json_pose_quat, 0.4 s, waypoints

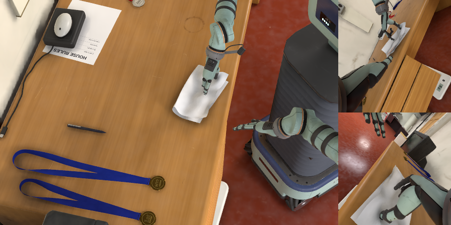R 418 -195 790, 0 0 -100, 89 46 0, 41, tips 13 3 104, 13 76 105, 5 36 62. L 412 85 813, 18 10 -98, -50 87 0, 24, tips 47 -87 63, 22 -118 85, 3 -129 85. Camera 953 576 2253, -21 -45 -87, -85 52 -6
{"right": {"position": [0.418, -0.195, 0.790], "rotation": [0.002, -0.519, -0.855, 0.001], "gripper": 0.041, "thumb": [0.013, 0.003, 0.104], "index": [0.013, 0.076, 0.105], "middle": [0.005, 0.036, 0.062]}, "left": {"position": [0.412, 0.085, 0.813], "rotation": [0.100, -0.258, 0.961, 0.025], "gripper": 0.024, "thumb": [0.047, -0.087, 0.063], "index": [0.022, -0.118, 0.085], "middle": [0.003, -0.129, 0.085]}}

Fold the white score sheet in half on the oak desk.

{"right": {"position": [0.414, -0.193, 0.768], "thumb": [0.013, 0.002, 0.104], "middle": [0.005, 0.036, 0.061]}, "left": {"thumb": [0.047, -0.087, 0.062], "index": [0.022, -0.120, 0.081], "middle": [0.004, -0.128, 0.086]}}
